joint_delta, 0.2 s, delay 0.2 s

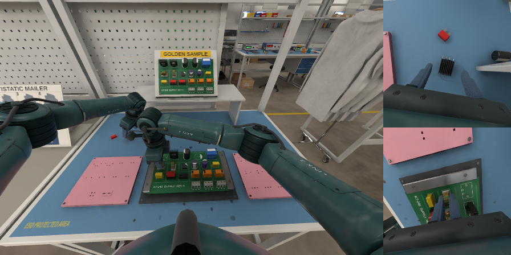R joints 74 -5 -80 77 -109 96 -11, 419 111 55, 0 2 -100, 100 1 0, 11. L joints 91 25 -111 58 -106 81 -73, 631 302 49, 16 44 -88, 94 -34 0, 68. Torso joints 396. Base. Camera 115 -3 479, 78 -2 -63, -3 -100 0

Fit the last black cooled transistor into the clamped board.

R494500494496495492497489 L499499500497501499498500 B500500500
